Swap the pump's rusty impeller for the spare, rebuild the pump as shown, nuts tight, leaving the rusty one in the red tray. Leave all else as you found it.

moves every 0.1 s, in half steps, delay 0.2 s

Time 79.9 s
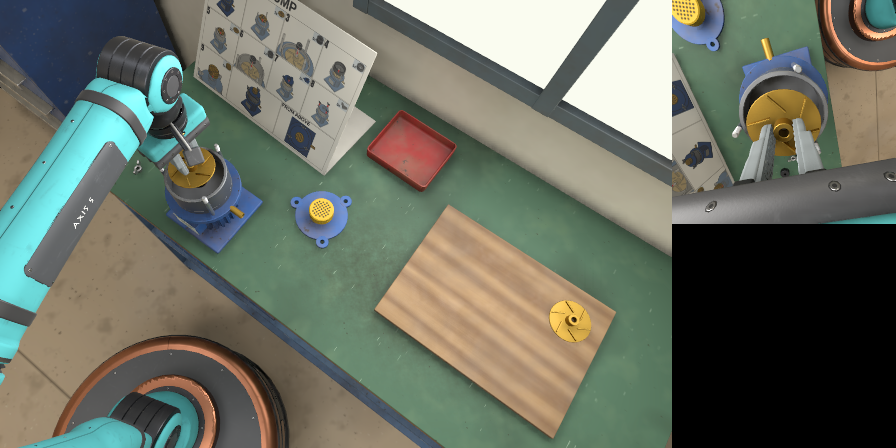C569 R439679349500600500437500422022

hold
R500490526
R500488557502498499500
R500494592
R501506612500496500500
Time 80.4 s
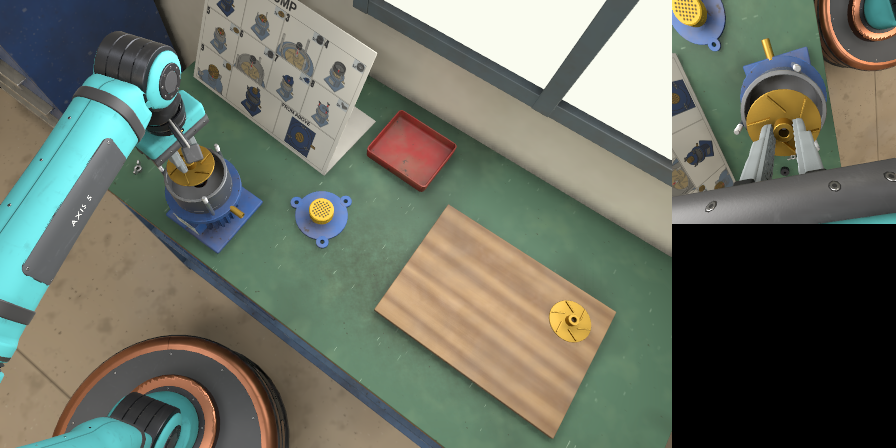C569 R439678350500600500437500422022

R500520622501496502500
R498534624501494502500
R499550620
R498564612502494499500
R500578603
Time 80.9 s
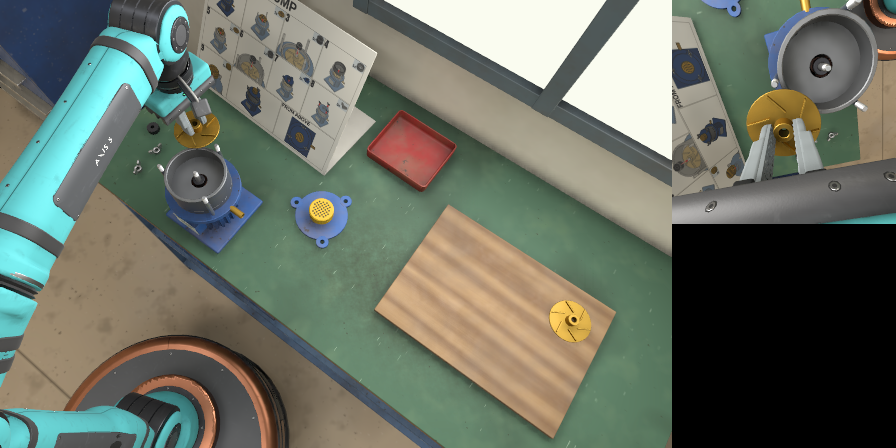C569 R440680371500600500439500421022

R500592590502494499500
R501602576
R500612562501494502500
R499620547
R499624533500496500500
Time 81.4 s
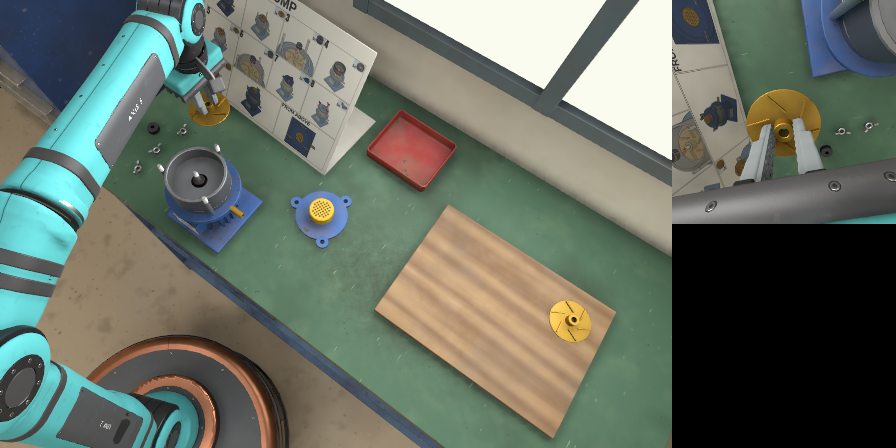C569 R440698394500600500442500418022

R498616518502496499500
R500602507
R500576500
R500552500
R499528498
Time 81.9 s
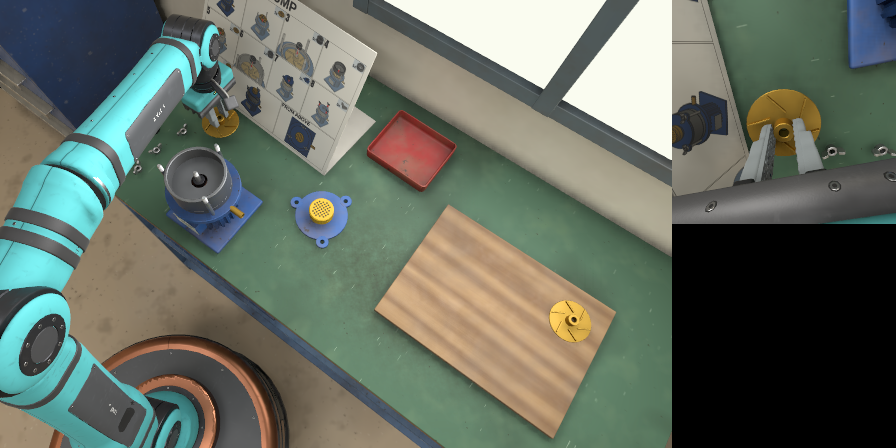C569 R440722399500600500444500417022

hold
hold
hold
hold
R502498499500500500514
